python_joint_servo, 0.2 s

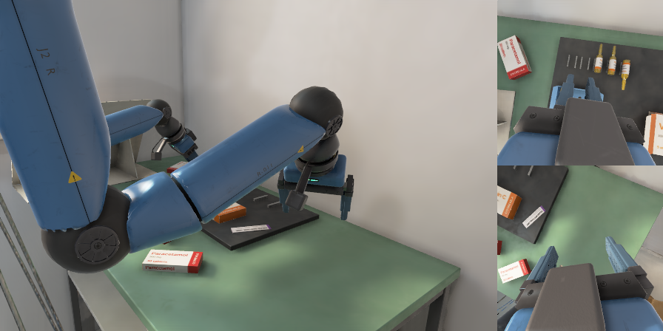R joints 10 3 114 23 -92 -40, 527 -209 146, 44 31 -84, 57 -82 0, 94. L joints 18 13 87 5 -62 -21, 629 373 78, 61 11 -79, 0 -99 -14, 25. Torso joints 721. Base. Camera 27 -622 405, 61 74 -28, 77 -63 2
right.servo_j([0.180, 0.046, 1.987, 0.399, -1.605, -0.690])
right.gripper.move(0.094)
left.servo_j([0.309, 0.220, 1.514, 0.089, -1.077, -0.372])
left.gripper.move(0.025)
torso.move(0.721)
base.move(0.000, 0.000, 0.000)

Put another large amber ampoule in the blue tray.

right.servo_j([0.181, 0.045, 1.990, 0.400, -1.606, -0.690])
left.servo_j([0.268, 0.328, 1.380, 0.152, -1.076, -0.309])
